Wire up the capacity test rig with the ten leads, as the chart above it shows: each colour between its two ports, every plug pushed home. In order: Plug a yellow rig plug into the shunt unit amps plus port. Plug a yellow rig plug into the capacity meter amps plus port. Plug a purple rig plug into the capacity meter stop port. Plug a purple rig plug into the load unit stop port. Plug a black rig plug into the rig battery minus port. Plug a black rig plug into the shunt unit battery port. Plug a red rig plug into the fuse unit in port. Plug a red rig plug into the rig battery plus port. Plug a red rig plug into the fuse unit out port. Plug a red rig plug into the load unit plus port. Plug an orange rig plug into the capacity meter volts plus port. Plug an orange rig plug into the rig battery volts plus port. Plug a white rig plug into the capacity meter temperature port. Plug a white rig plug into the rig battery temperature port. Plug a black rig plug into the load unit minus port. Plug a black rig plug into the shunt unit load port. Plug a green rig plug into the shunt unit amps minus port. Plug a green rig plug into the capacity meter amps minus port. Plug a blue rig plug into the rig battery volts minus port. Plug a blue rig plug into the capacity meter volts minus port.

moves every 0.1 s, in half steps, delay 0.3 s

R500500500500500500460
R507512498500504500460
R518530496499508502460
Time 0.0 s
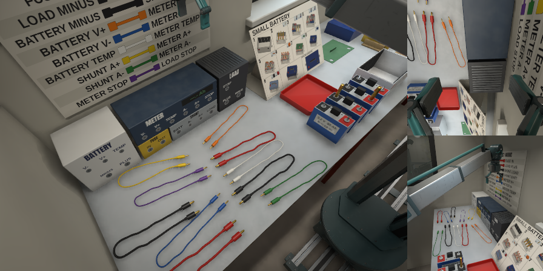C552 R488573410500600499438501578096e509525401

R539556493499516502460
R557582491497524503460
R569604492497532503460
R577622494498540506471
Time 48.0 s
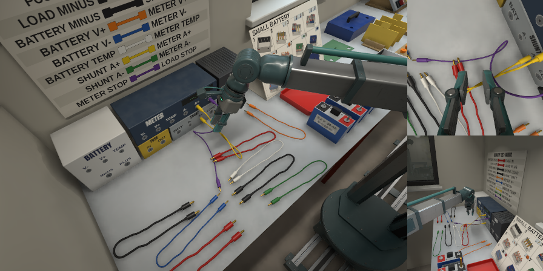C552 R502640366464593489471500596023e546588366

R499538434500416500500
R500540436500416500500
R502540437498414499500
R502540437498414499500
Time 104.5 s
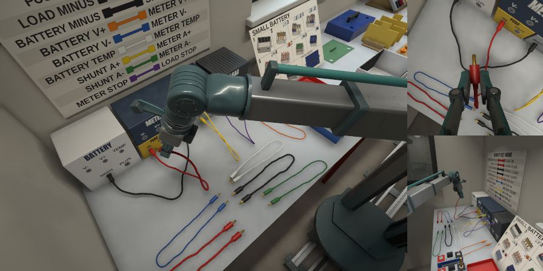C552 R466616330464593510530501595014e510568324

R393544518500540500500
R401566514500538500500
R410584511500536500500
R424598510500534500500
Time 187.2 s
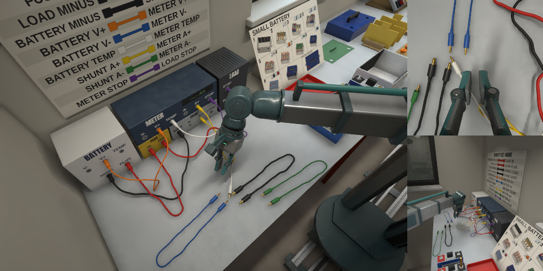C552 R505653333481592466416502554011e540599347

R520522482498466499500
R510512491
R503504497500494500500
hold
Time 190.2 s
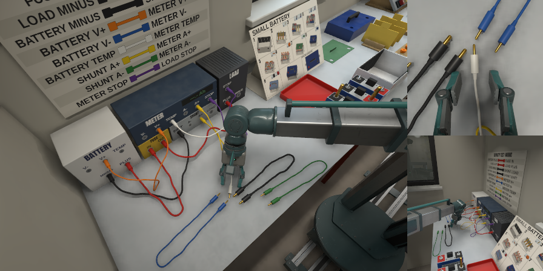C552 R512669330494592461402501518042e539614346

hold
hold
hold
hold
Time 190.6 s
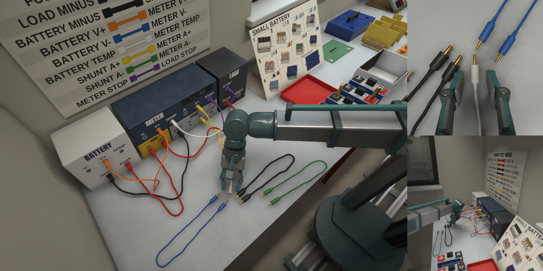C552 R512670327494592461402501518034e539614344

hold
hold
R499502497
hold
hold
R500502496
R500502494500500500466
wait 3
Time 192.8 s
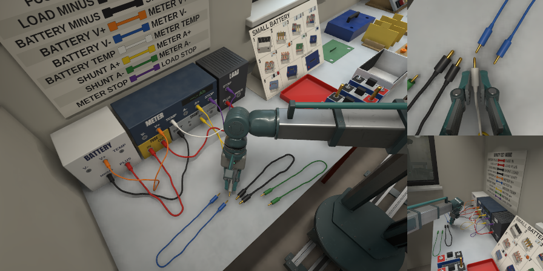C552 R511664326492592462403501523011e539611343

R463398508500576500500
R441420510500576500500
R419442510500576500500
R395464512500576500500
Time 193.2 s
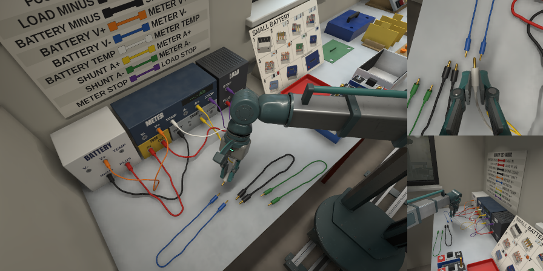C552 R508647327480592467417502555011e543596341

R381480511500576500500
R372490510500576500500
R369496507500574500500
R371498507502574501500
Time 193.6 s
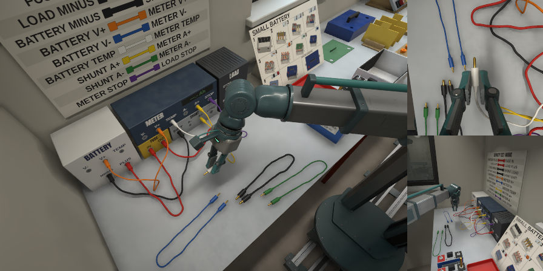C552 R496638328469593478445502583011e538587338

R373502508502574501500
R374502511502576501500
R375500515500576500500
R375496520500578500500
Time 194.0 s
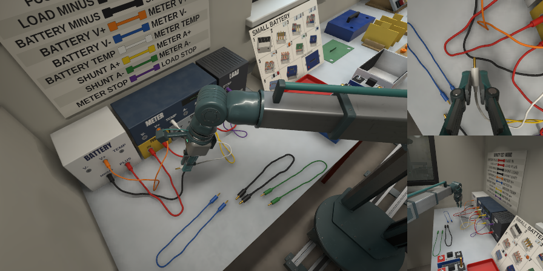C552 R476637329464593491481502598011e523586333

R376488522500578500500
R379478521500578500500
R382468518502576501500
R389466516503574499500
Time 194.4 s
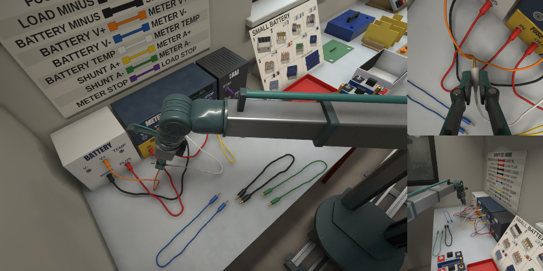C552 R456637332464593506521501598011e504586328

R400476516503572499500
R422514520500564500500
R447554523500552500500
R469576520500534500500
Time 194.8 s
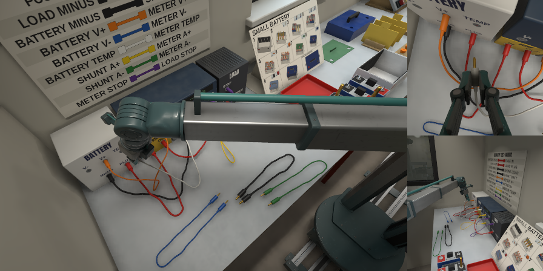C552 R438633335470593521557501582011e483582324

R484572515
R492548510
hold
hold
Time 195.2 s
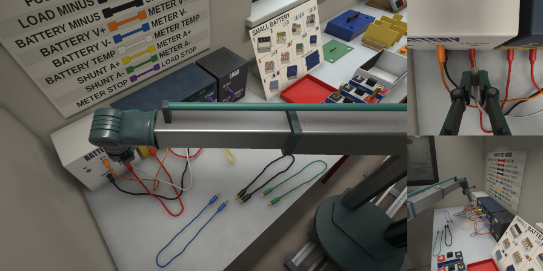C552 R429640338476593528577500564011e468586322

R500504500
hold
hold
hold
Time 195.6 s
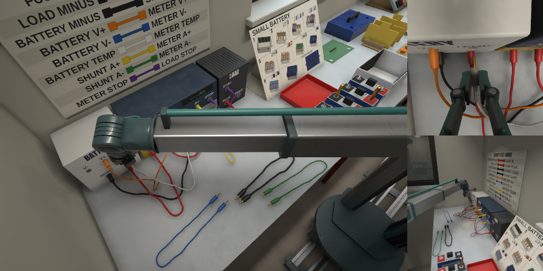C552 R429644339477593528578500563011e467592323

R497496503
R493492506
R491488507
R490488509
R490492509
R489496511
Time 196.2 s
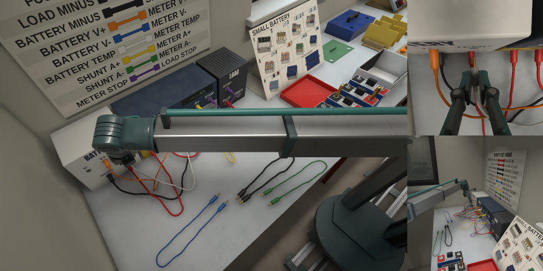C552 R429644339477593528578500563011e467592323

R489498511
R489498513
R491498514
R491500514
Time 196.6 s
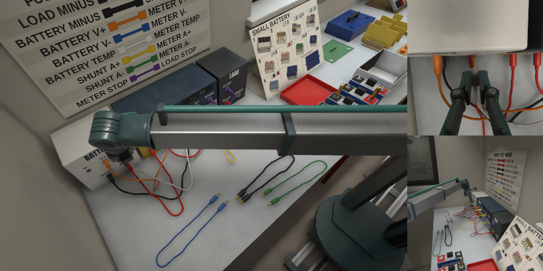C552 R427643341477593528578500563011e465590325

R487500517
R486498520
R487498519
R489498517
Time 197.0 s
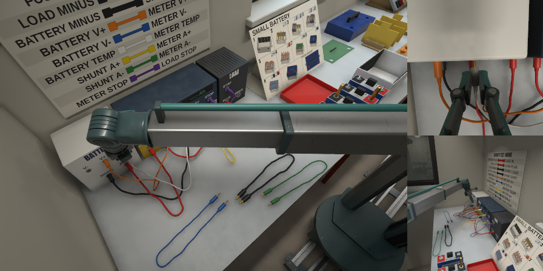C552 R426643342478593528578500563011e464590326

R486498520
R485498522
R484498526
R482498525
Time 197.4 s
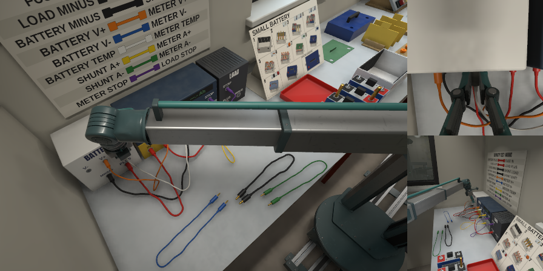C552 R425643344478594527578500563011e462590328

R485498524
R501500503502500501500
hold
hold
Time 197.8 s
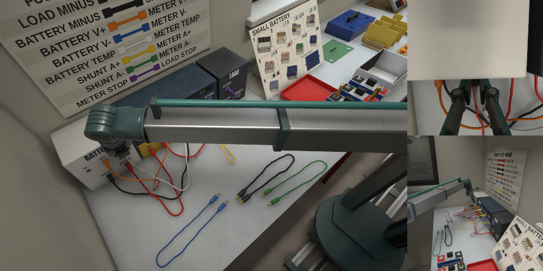C552 R424643345478594527578500563011e461590329

hold
hold
hold
R500500500500500500500
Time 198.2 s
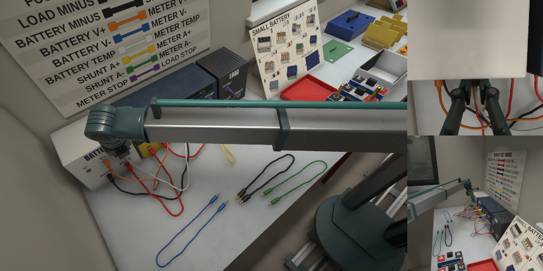C552 R424643345478594527578500563011e462590329

hold
R500500500
hold
R500500500500500500514
R500500500500500500512
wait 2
R503494499
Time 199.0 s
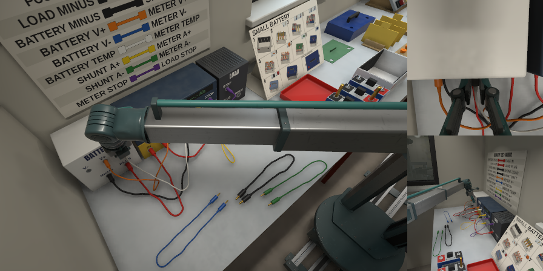C552 R424643345477593527578500563012e462590329

R510472495502500501500
R523452489503498503500
R546454481501484503500
R569470475501468503488
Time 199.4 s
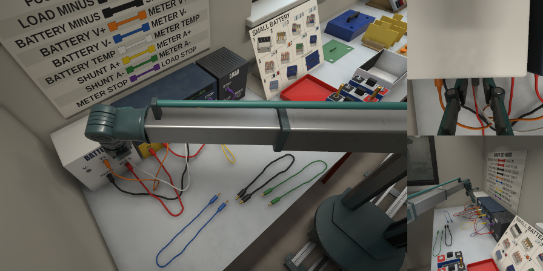C552 R424643344477593527578500563023e462590329

R592496470500452500500
R607514470500444500500
R616524471500440500500
R621526475500440500500
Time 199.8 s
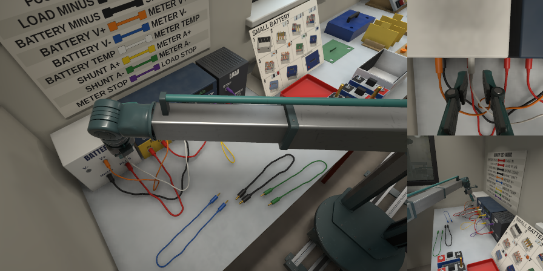C552 R430637342475593527574501568023e469585327

R619524478500440500500
R618520480499440502500
R616520481499440502500
R616522481499440502500
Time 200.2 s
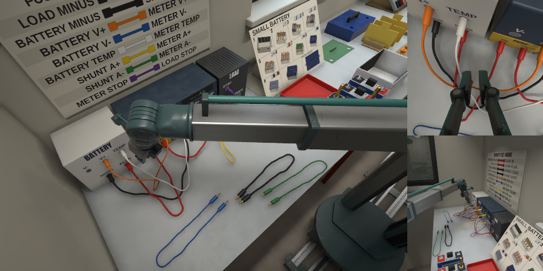C552 R447639337468593518550500586011e489587327

R615526479500440500500
R613528476500440500500
R613532476500440500500
R618534476500440500500
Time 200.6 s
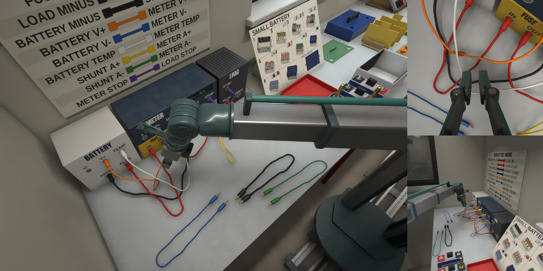C552 R465642334463593507521501598011e510590329

R623532473500440500500
R626530470500438500500
R629532469498438499500
R631536470498438499500
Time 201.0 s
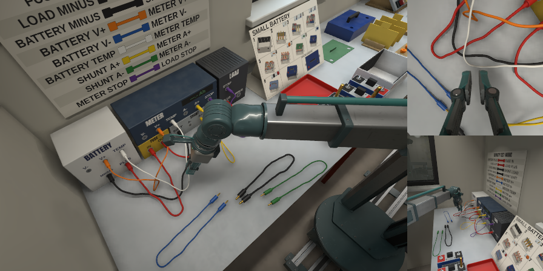C552 R482647331462593496489500599011e528595331

R629542474498440499500
R622546477500440500500
R605546482500444500500
R583542484500450500500
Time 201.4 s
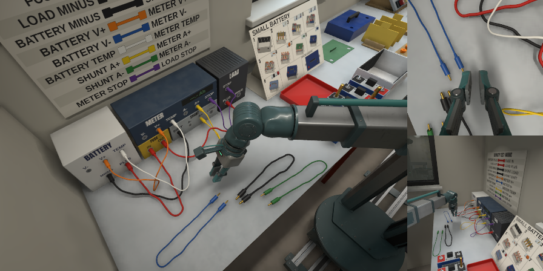C552 R502652326466592483458501591011e545599333

R551528489500466500500
R528516493
hold
hold
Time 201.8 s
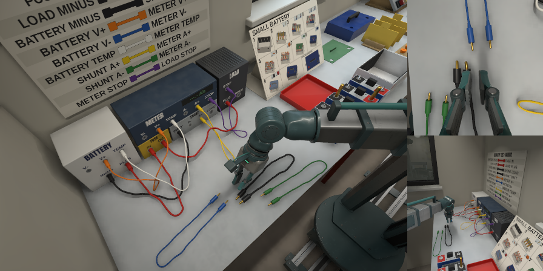C552 R519659323472592474433501574011e559605334

hold
R501500503500500500504
R510510512500502500500
R519518522500506500500
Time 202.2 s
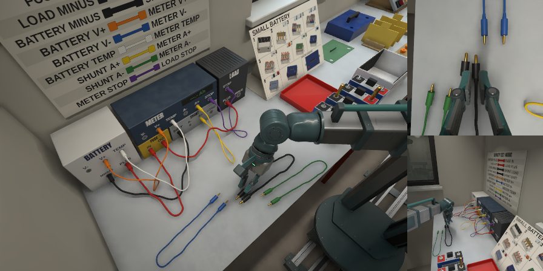C552 R523661322474592472427500569011e561606335

R529526530500508500500
R532530533500508500500
R527534525500506500500
R516536514
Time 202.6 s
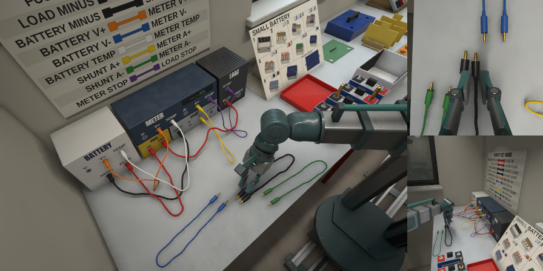C552 R524662324474592472428501569015e562607335

R506532507
R502526501500502500527
R500516500
hold
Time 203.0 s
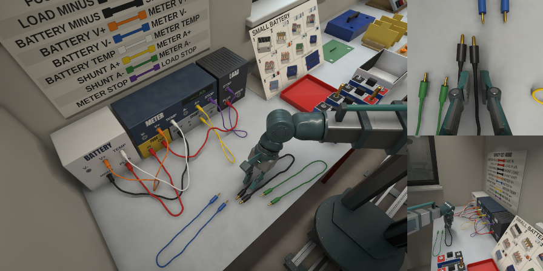C552 R528667328473592473430501572015e567611338

R498504499
hold
hold
hold
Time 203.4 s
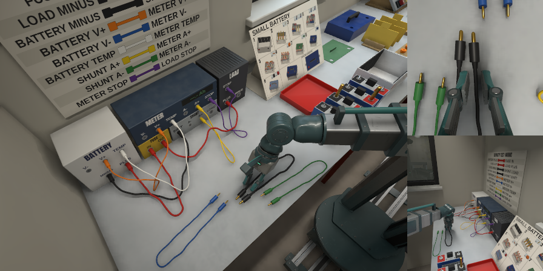C552 R528670328472592473431501572023e567613338

R497502497
R494500493
R485500488
R477500481
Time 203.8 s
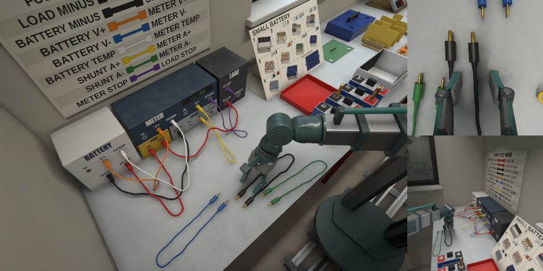C552 R528670328472592473431501572042e567614338

R470500476
R469500474500498500492
R473502475
R481502482
